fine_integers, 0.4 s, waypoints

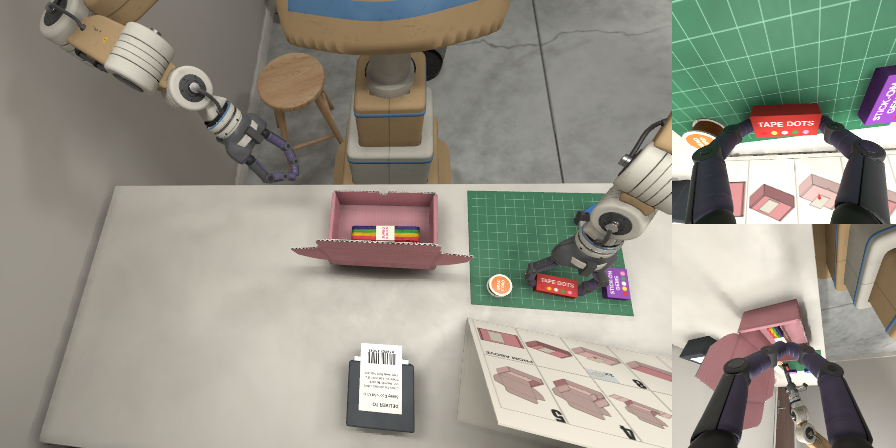R 342 -187 970, 19 52 -83, -94 35 1, 0, tips 0 -4 146, 0 7 147. L 513 340 822, 30 -4 -95, 15 99 0, 71, tips 0 46 146, 0 -41 146. Base. Camera 659 20 1573, -33 -16 -93, -8 99 -15
34224,-18675,97026,-14904,21565,4611,0,0,-386,14555,0,709,14683,51288,34041,82197,2125,28217,-305,7070,0,4630,14591,0,-4100,14630,0,0,0

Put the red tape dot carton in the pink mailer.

34227,-18677,97026,-14898,21559,4619,0,0,695,13999,0,-1168,13758,51126,33666,83641,2124,28217,-306,5377,0,2997,14501,0,-1863,14333,-1,4,1
